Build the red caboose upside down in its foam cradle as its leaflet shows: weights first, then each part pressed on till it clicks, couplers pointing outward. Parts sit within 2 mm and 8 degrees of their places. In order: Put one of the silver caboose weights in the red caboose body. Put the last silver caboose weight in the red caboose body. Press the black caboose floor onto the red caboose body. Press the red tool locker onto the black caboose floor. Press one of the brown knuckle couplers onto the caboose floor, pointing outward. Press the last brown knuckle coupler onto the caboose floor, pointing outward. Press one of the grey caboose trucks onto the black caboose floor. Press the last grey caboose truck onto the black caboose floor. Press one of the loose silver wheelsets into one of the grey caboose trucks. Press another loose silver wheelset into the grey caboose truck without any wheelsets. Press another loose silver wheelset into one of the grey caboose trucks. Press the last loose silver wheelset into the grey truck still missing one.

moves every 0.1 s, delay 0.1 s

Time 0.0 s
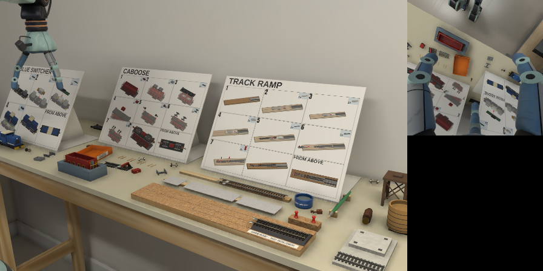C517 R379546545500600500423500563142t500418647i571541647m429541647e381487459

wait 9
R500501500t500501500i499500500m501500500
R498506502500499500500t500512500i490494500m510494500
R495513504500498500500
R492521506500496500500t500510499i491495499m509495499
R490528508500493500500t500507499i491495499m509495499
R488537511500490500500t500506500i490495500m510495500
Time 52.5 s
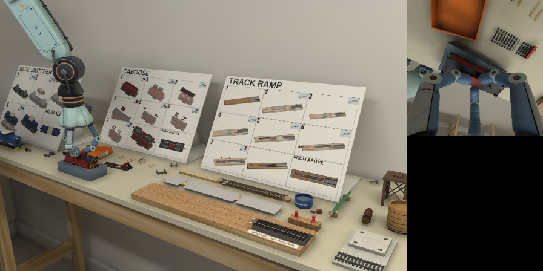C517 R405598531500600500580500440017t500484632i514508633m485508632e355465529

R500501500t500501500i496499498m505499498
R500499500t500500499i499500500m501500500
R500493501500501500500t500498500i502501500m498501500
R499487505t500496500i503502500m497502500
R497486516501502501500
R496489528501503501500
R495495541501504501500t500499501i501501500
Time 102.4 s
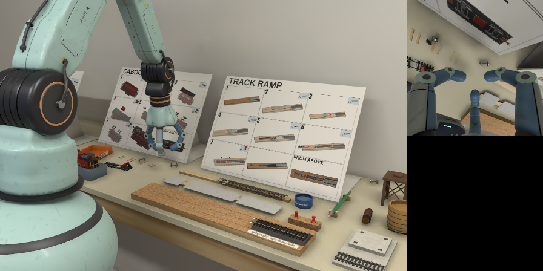C517 R470601535503600504578501438037t500474633i523513633m477513633e448468488

R506510501500507499500
R502507500
hold
hold
hold
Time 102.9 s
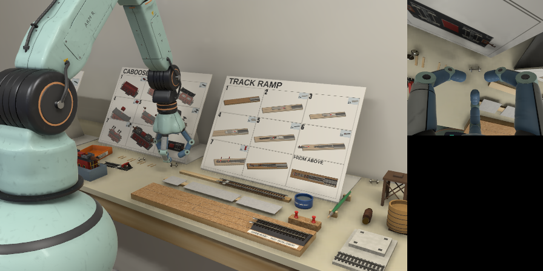C517 R472605535504600504572500431037t500474633i523513633m477513633e450470490

R500504500500499500500t500501499i498499499m502499499
R499508501500498500500t500504498i495497497m505497497
R499511501t500501499i498499499m502499499
R500511500t500502500i497498499m503498499
R500510500t500499502i502501502m498501502
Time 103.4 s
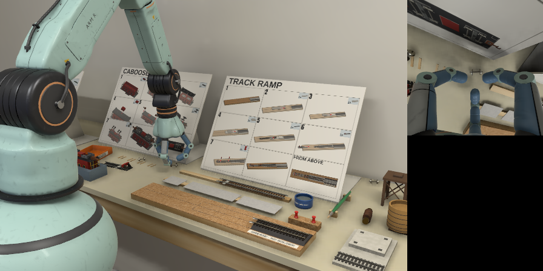C517 R472610535504600504573500432030t500476632i519511631m481511631e451472492

R500507500t500499501
hold
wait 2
Rt500506500i495497500m504498500
hold
Rm505498500
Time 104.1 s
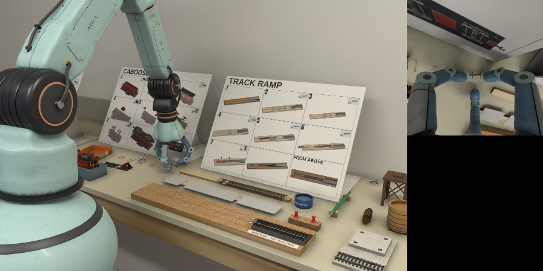C517 R472611535504600504573500432029t500478633i519511633m480511633e451474493

Rt500503500i495497500m504498500
Rt500498500i499500500m504497500
Rt500500499i497498498m502499499
Rt500503498i495496496m503498497
Rt500505498i493496496m504498497
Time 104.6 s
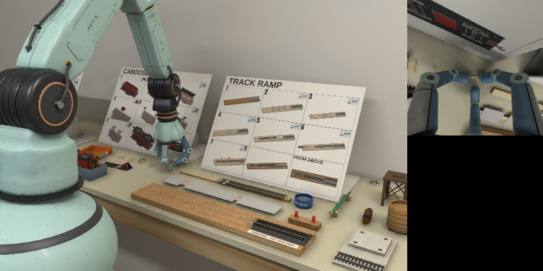C517 R472611535504600504573500432021t500480632i516510633m486508632e451474493

Ri494496497
Ri496495497
R500499500i498494497
R500496500t500505497
R500492500
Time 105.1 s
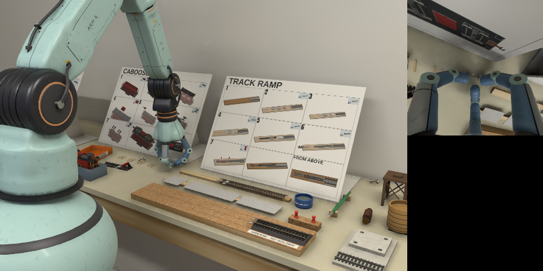C517 R472611535504600504573500432017t500480633i513511632m489506630e451473493

R500487500
R500488500i498493498
hold
hold
hold
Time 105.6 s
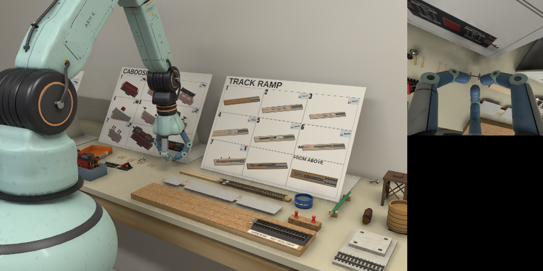C517 R472606535504600504574500432017t500480633i514511633m489506630e450470491

R498493500500498500500
R494486499500494500500
R484482497499489500500
R474481496499485501500
R463481494499479501500
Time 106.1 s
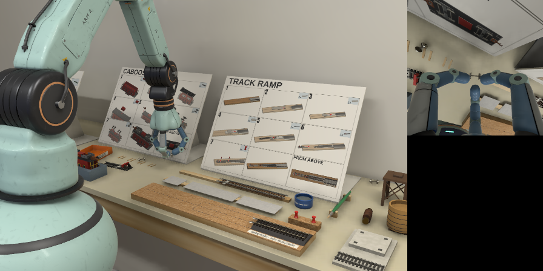C517 R467600535503600504581500442017t500480633i514511633m489506630e445465486

R454482493499474501500
R449485492498471501500i497492496
R447488492498470501500
R447490493498470501500
R447491492498469502500
